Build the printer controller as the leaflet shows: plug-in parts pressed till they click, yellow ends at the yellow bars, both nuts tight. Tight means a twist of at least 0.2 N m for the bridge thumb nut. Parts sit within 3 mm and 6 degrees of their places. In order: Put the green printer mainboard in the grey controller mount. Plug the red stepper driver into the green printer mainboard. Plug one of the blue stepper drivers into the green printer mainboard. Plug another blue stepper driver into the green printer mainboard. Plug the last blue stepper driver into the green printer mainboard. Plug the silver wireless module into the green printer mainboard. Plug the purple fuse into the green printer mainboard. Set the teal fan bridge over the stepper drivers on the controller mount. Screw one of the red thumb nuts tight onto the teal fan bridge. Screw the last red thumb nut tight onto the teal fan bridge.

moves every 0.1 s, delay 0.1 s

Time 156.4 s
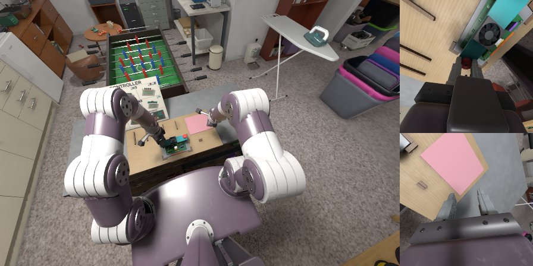C559 R517670371490587548517454587050e529563303 L442681338500600500558500419024e443562305

L499499499500555500500
L499499499500556500500
L499499499500556500500
L499499499500555500500
L499499499501555500500
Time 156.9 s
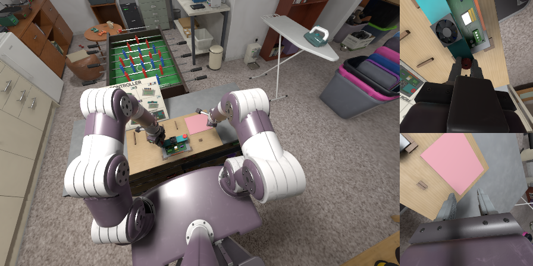C559 R517670371490587548517454587050e529563304 L442681338500600499459500409024e443563305

L499499499501556500500
L499499499501556500500
L499499499500543500500
L499499499500521500500
hold
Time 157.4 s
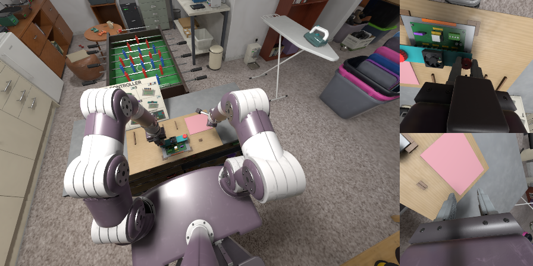C559 R517670371490587548517454587050e529563304 L442681338500600500403500475024e443563305

hold
L499499499501499500515
L499499499501499500510
Le501499505
L500500499
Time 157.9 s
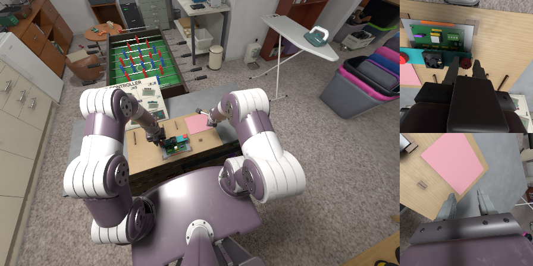C559 R517670371490587548517454587050e530563304 L442681338500600500403500476034e443562305

L501500499500496500500
L500499499500477500500
L500499499500456500500
L500499499500446500500
L500499499500445500500
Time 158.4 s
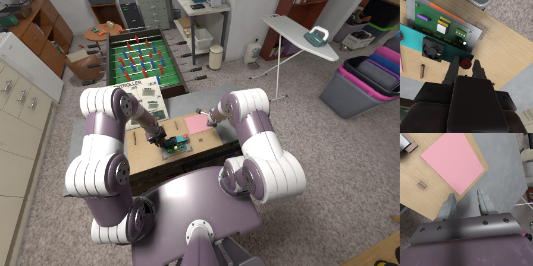C559 R517670371490587548517454587050e530563304 L442681338500600500423500437034e443562305

L500499499500445500500
L500500499500445500500
L500499499500445500500
L500499499500445500500
L500499499500445500500
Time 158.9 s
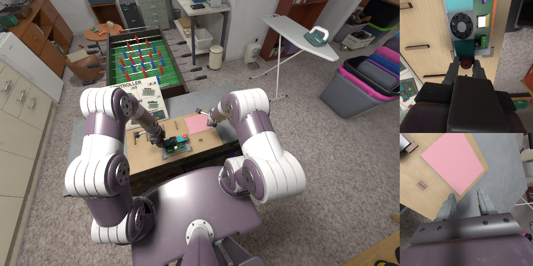C559 R517670371490587548517454587050e530563304 L442681338500600500516500401034e443562305

L500500499500445500500
L500499499500444500500
L500499499500445500500
L500499499500445500500
L500499499500445500500
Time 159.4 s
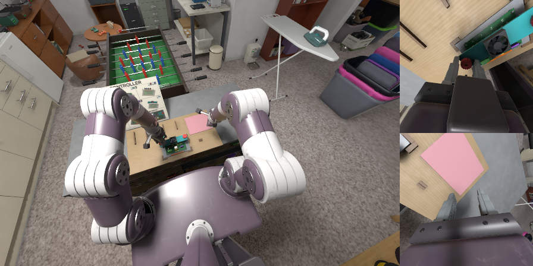C559 R517670371490587548517454587050e530563304 L442681338500600500596500473034e444562305

L500499499500444499500
L500499499500444499500
L499499499500444500500
L500499499500445500500
L500500499500445500500
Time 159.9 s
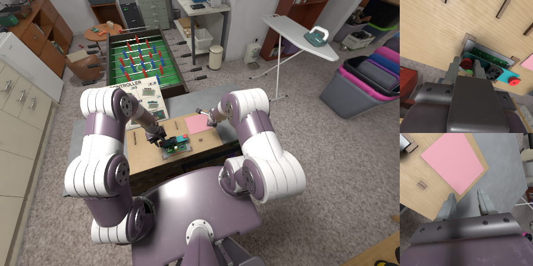C559 R517670371490587548517454587050e530563304 L442681338500600500571500571034e443562305

L500499499500445500500
L500499498500444500500
L500499499500445500500
L500499499500445500500
L500499499500445500500
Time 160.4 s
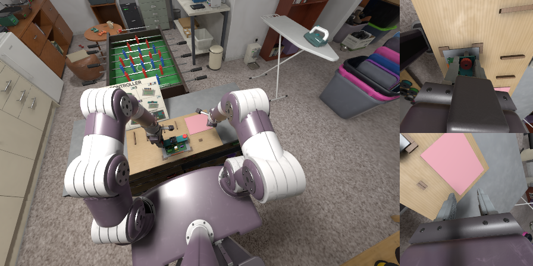C559 R517670371490587548517454587050e530563304 L442681338500600500485501599034e443563305

L500499499501445501500
L500500499501448501500
L500500499500468500500
L500499499500489500500
hold
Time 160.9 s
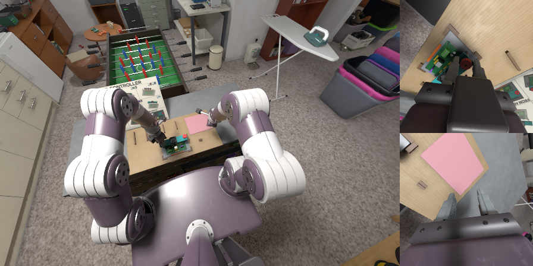C559 R517670371490587548517454587050e529563304 L442681338500600500418500557034e443563305

hold
hold
L500499499500500500466
hold
hold
hold
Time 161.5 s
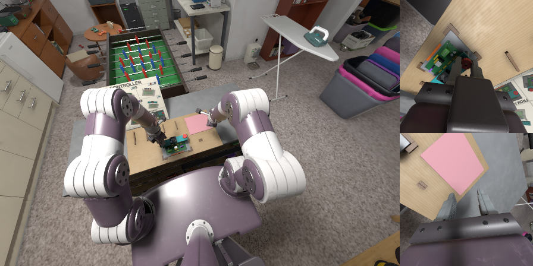C559 R517670371490587548517454587050e530563304 L442681338500600500418500557025e444562305

L499500499500513500500
L499500499500535500500
L500500499500550500500
L500500499500554500500
L500500499500556500500
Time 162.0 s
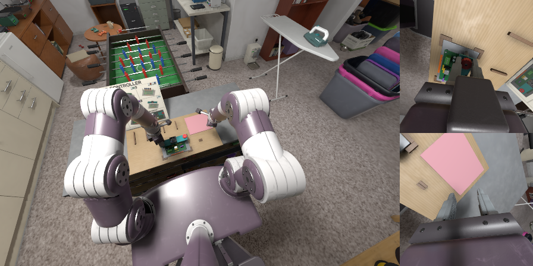C559 R517670371490587548517454587050e530563304 L442681338500600500469500595025e444563305

L499500499500555500500
L499500499500555500500
L500500499500556500500
L500500499500555500500
L500500499500555500500
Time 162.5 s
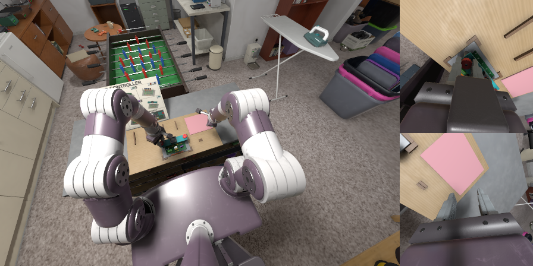C559 R517670371490587548517454587050e529563304 L442681338500600500559500581025e443563305

L499500499500556500500
L499500499500556500500
L500500499500556500500
L500500499500555500500
L499500499500555500500
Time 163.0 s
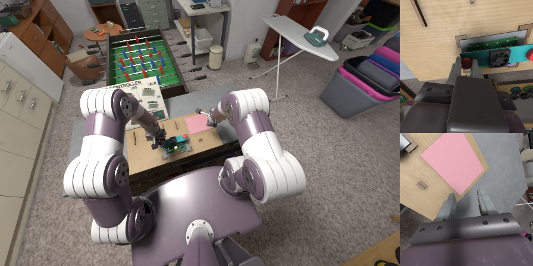C559 R517670371490587548517454587050e530563304 L442681338500600500598500480025e443563305

L499500499500556500500
L500500499500555500500
L500500499500555500500
L499500499500556500500
L499500499500555500500
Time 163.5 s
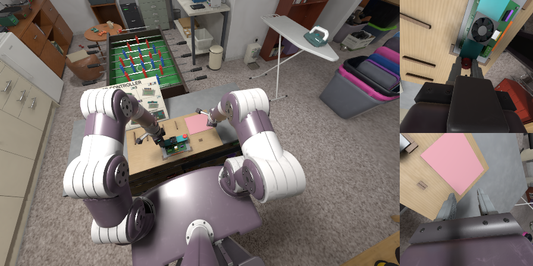C559 R517670371490587548517454587050e529563304 L442681338500600500531500405025e443563305

L500500499500555501500
L500500499501555501500
L500500498500556500500
L500500498500556500500
L499500498500555500500
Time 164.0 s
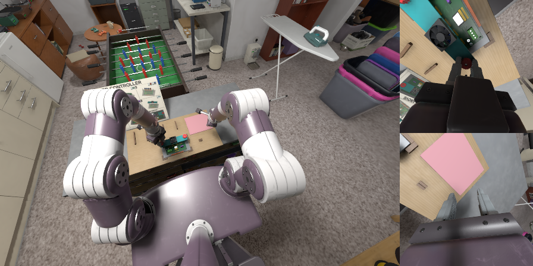C559 R517670371490587548517454587050e530563304 L442681338500600500433500425025e444563304

L499500498500555500500
L500500498500543500500
L500500498500520500500
hold
hold
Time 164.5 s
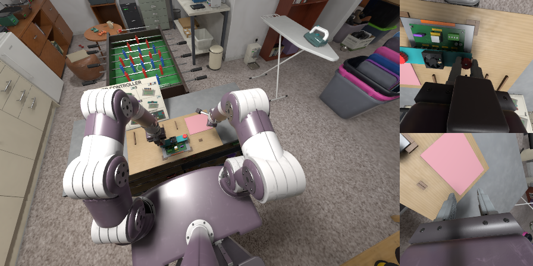C559 R517670371490587548517454587050e530563304 L442681338500600500403500476025e444563304

L500500499500500500515
L500500499500500500509
hold
hold
L499499499500496500500
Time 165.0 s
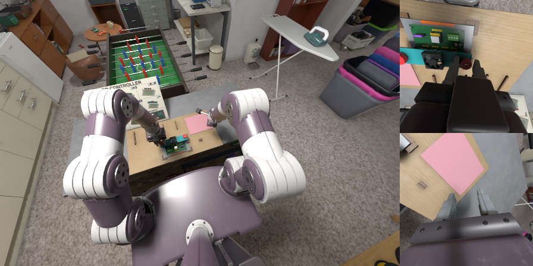C559 R517670371490587548517454587050e530563304 L442681338500600500403500476034e444563304

L499499499500478500500
L500499499500459500500
L500499499500450500500
L500499499500448500500
L500499499500448500500
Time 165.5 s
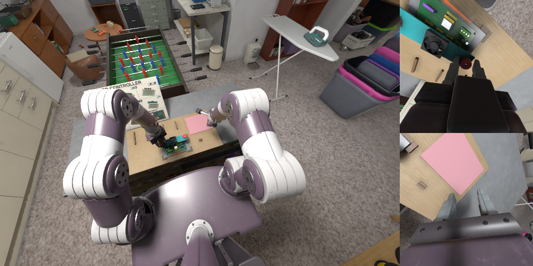C559 R517670371490587548517454587050e530563304 L442681338500600500442500418034e443563304

L500499499500448500500
L500499499500448500500
L500499499500448500500
L500499499500448500500
L500499499500448500500
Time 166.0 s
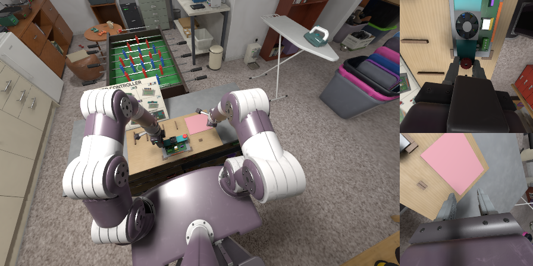C559 R517670371490587548517454587050e530563304 L442681338500600500536500407034e443563304

L500500499500448500500
L500500499500448500500
L500499499500448500500
L500499499500448500500
L500499499500448500500
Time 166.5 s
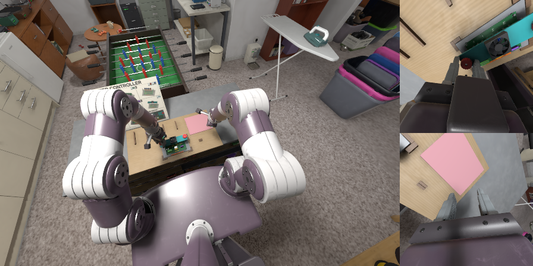C559 R517670371490587548517454587050e530563304 L442681338500600500595500469034e443563304

L500499499500448500500
L500499499500448500500
L500499499500449500500
L500499499500449500500
L500499499500452500500
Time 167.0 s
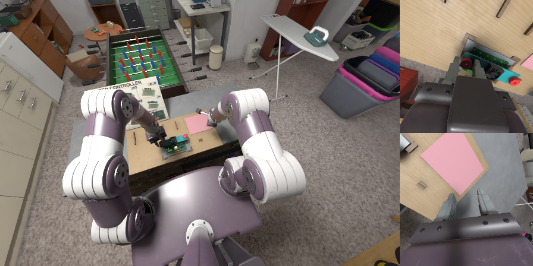C559 R517670371490587548517454587050e530563304 L442681338500600500572500569034e444563304

L500499499500470500500
L500499499501489500500
hold
hold
hold
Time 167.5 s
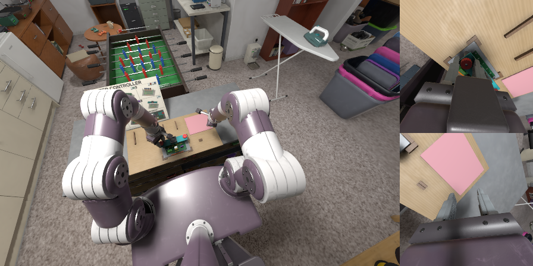C559 R517670371490587548517454587050e530563304 L442681338500600500551500586034e444563304

L500500499500500500466
hold
hold
hold
hold
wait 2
